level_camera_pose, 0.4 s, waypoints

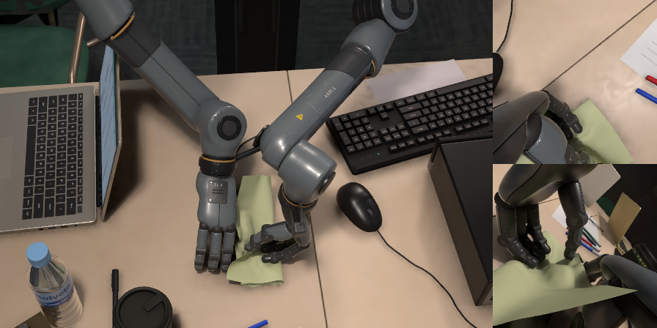R -52 1182 699, -16 99 -5, 4 -4 -100, 96, tips 17 -13 122, 29 106 123, 6 107 125, -18 107 121. L 26 1165 664, -74 66 -7, -66 -75 -7, 27, tips 17 -25 124, 25 -68 125, 6 -68 125, -14 -68 121. Camera 1202, 0 81 59, 100 0 0
R487795425484599495504496400096t500500500i500500500m500500500r500500500 L506791416426566493434425493027t500500500i500500500m500500500r500500500

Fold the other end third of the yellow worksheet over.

R483795425483598495504496400096i500501500 L506792416425566492434425494027i500499500m500499500r500499500
